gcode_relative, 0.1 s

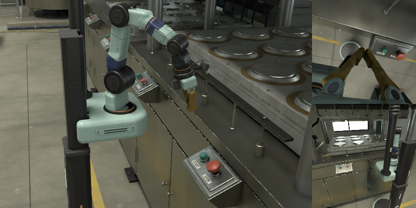R 272 -136 1022, 28 2 -96, 0 -100 -2, 0. Camera -204 -1202 1537, 29 87 -40, 95 -30 3

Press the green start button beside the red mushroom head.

G91 G1 X-3.5 Y-21.4 Z-10.7 A0.1 B-1.3 C-0.2 S0.0
